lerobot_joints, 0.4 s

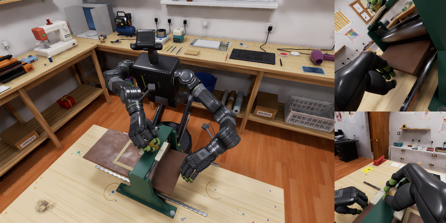R joints 121 -19 -84 37 -100 38 -118, 651 308 1080, 12 68 -72, 93 18 32, 14, tips 15 29 123, 22 46 122, 5 69 125, -13 63 121, -27 56 108. L joints 70 58 -22 72 97 -70 -39, 634 424 925, 33 -25 -91, -73 55 -41, 5, tips 15 -37 124, 21 -57 126, 4 -57 125, -12 -57 122, -28 -59 109. Torso joints 144. Camera 997 533 1589, -68 -33 -66, -41 91 -4
{"right_j1.pos": 120.9, "right_j2.pos": -18.9, "right_j3.pos": -83.7, "right_j4.pos": 37.0, "right_j5.pos": -99.5, "right_j6.pos": 38.1, "right_j7.pos": -118.0, "right_grip.pos": 14, "right_thumb_x.pos": 15.4, "right_thumb_y.pos": 28.7, "right_thumb_z.pos": 123.4, "right_index_x.pos": 21.7, "right_index_y.pos": 46.2, "right_index_z.pos": 122.4, "right_middle_x.pos": 4.5, "right_middle_y.pos": 68.7, "right_middle_z.pos": 125.0, "right_ring_x.pos": -12.6, "right_ring_y.pos": 63.1, "right_ring_z.pos": 121.4, "right_little_x.pos": -26.8, "right_little_y.pos": 56.5, "right_little_z.pos": 108.4, "left_j1.pos": 69.6, "left_j2.pos": 58.4, "left_j3.pos": -22.4, "left_j4.pos": 72.4, "left_j5.pos": 97.0, "left_j6.pos": -69.8, "left_j7.pos": -38.6, "left_grip.pos": 5, "left_thumb_x.pos": 14.6, "left_thumb_y.pos": -36.5, "left_thumb_z.pos": 124.3, "left_index_x.pos": 20.9, "left_index_y.pos": -56.8, "left_index_z.pos": 125.7, "left_middle_x.pos": 4.3, "left_middle_y.pos": -56.7, "left_middle_z.pos": 125.3, "left_ring_x.pos": -12.4, "left_ring_y.pos": -57.3, "left_ring_z.pos": 121.8, "left_little_x.pos": -27.8, "left_little_y.pos": -59.3, "left_little_z.pos": 109.5, "t1.pos": 144.4}

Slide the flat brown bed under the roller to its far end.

{"right_j1.pos": 120.7, "right_j2.pos": -18.6, "right_j3.pos": -83.5, "right_j4.pos": 37.2, "right_j5.pos": -99.4, "right_j6.pos": 37.8, "right_j7.pos": -118.1, "right_grip.pos": 0, "right_thumb_x.pos": 14.0, "right_thumb_y.pos": 52.6, "right_thumb_z.pos": 115.2, "right_index_x.pos": 20.4, "right_index_y.pos": 41.8, "right_index_z.pos": 121.0, "right_middle_x.pos": 4.5, "right_middle_y.pos": 59.3, "right_middle_z.pos": 121.5, "right_ring_x.pos": -11.9, "right_ring_y.pos": 58.8, "right_ring_z.pos": 120.0, "right_little_x.pos": -27.8, "right_little_y.pos": 57.6, "right_little_z.pos": 109.5, "left_j1.pos": 70.0, "left_j2.pos": 58.1, "left_j3.pos": -22.8, "left_j4.pos": 72.7, "left_j5.pos": 96.8, "left_j6.pos": -69.9, "left_j7.pos": -38.5, "left_grip.pos": 15, "left_thumb_x.pos": 14.6, "left_thumb_y.pos": -33.0, "left_thumb_z.pos": 124.3, "left_index_x.pos": 22.9, "left_index_y.pos": -71.9, "left_index_z.pos": 127.2, "left_middle_x.pos": 4.3, "left_middle_y.pos": -60.7, "left_middle_z.pos": 125.3, "left_ring_x.pos": -12.4, "left_ring_y.pos": -61.3, "left_ring_z.pos": 121.8, "left_little_x.pos": -27.8, "left_little_y.pos": -63.3, "left_little_z.pos": 109.4, "t1.pos": 144.4}
